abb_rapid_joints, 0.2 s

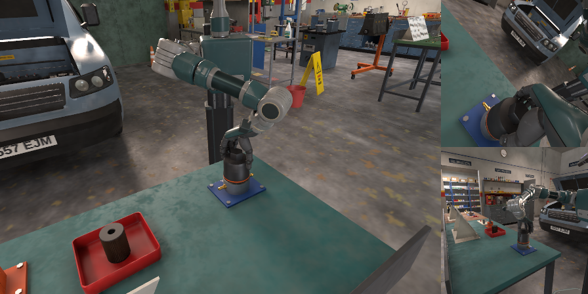R joints 101 5 -114 67 -62 110 14, 519 -11 111, 0 0 -100, -73 -69 0, 73, tips 15 4 125, 21 92 125, 4 92 125, -13 88 121, -28 89 109. Torso joints 680. Base. Camera 1160 -119 531, -86 8 -50, 11 99 -3
MoveAbsJ [101.4,4.9,-114.0,67.1,-61.6,109.9,13.9], vmax, fine, tool0;
g_MoveTo 72.8;
Set_thumb [15.2,4.2,124.9];
Set_index [21.4,92.2,125.3];
Set_middle [3.7,91.9,125.4];
Set_ring [-12.7,87.8,121.3];
Set_little [-27.8,89.5,108.8];
Set_torso [680.4];
Set_base [0.0,0.0,0.0];

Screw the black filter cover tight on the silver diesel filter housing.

MoveAbsJ [101.6,5.0,-114.0,67.9,-62.2,109.9,13.0], vmax, fine, tool0;
g_MoveTo 59.1;
Set_thumb [15.2,10.2,124.9];
Set_index [20.8,89.2,125.3];
Set_middle [3.7,90.9,125.4];
Set_ring [-12.7,87.6,121.3];
Set_base [-0.1,0.0,0.0];
